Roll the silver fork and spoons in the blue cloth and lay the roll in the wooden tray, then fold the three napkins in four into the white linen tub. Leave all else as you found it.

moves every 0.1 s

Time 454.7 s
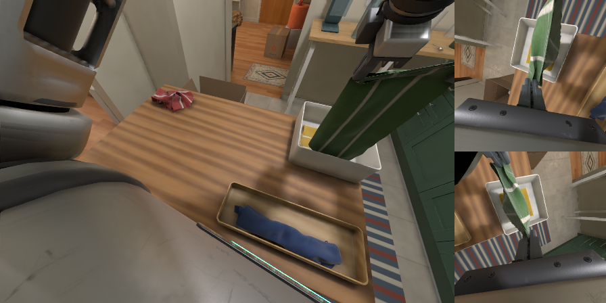C554 R605542319505590543539458582002e620522231 L572548332526590535471542414002e487487309 E529554

hold
hold
hold
hold
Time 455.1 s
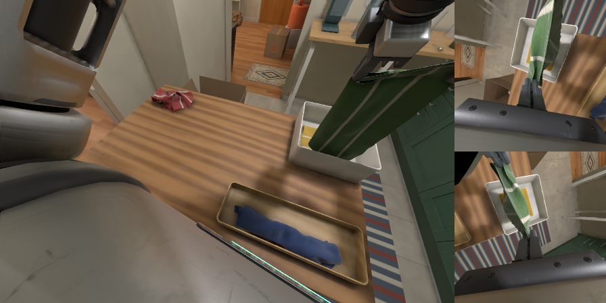C554 R605542319505590543539458582002e620522231 L572548332526590535471542414002e487487309 E529554

hold
hold
hold
R499505496499500500500 L498505497499500500500
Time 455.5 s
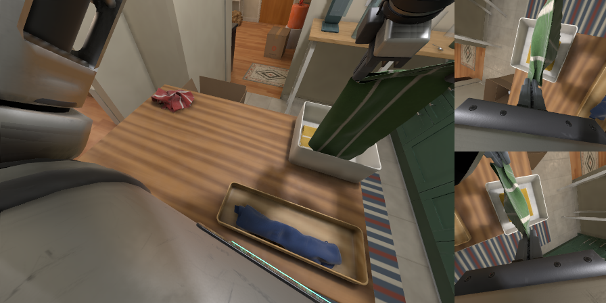C554 R605542319505590543539458582002e620522231 L572548332526590535471542414002e487487309 E529554

R498509493497500501500 L497510494497500501500
R498511493497499501500 L497511494497500502500
R499511495497499501500 L498510496497500501500
R501510498 L500510498
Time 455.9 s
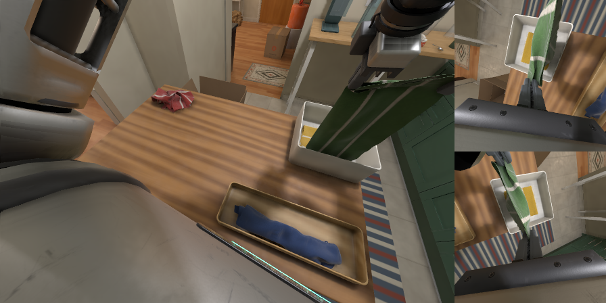C554 R604547316504592539539462584002e620523230 L571553329525592531471538412002e487488310 E529554

R503508500500500500500 L503509501501500500500
R506507502502500499500 L505508503
R507507503 L506508503502500500500
R507508505501500500500 L506508505
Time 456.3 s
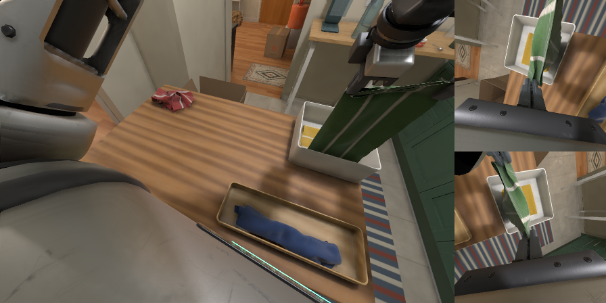C554 R606550317504591541538461584002e621525229 L574556330525591533471540413002e489490311 E529554

R507509506502500499500 L506509506502500499500
R507510508503500499500 L506511509503500499500
R506511510504501499500 L506512511504499499500
R507513513504501498500 L507513514504499499500e508506498
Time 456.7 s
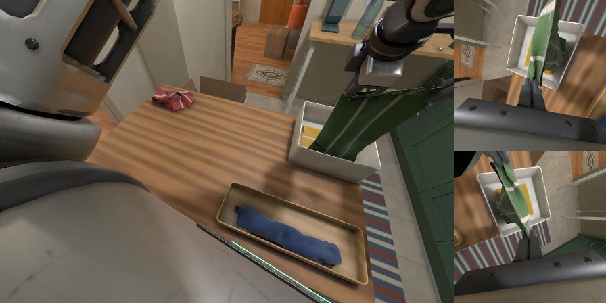C554 R609555321506589545538457581002e621528230 L576561334526589537472544414002e492493311 E529554

R508514516504500498500 L507514516504500498500
R508514517505500498500 L507514517505500498500
R507514517505501498500 L507515517505499498500
R506513516505501498500 L506514516505499499500e505516507
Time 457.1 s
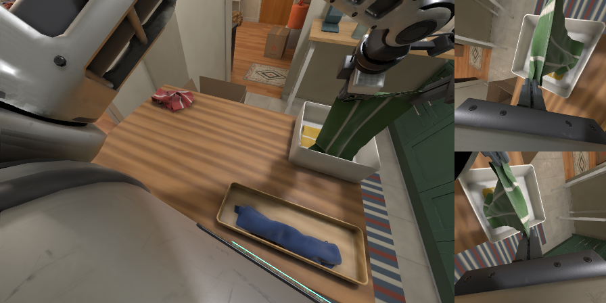C554 R612561328509586550538450578002e620531232 L580567342528586543474550417002e495497311 E529554

R506513515505501499500 L505513515504499499500
R505512515505500498500 L504512515504499498500e502515507
R504513515504500498500 L503512515505500498500e501515507
R503512516504501498500 L502512515505500498500
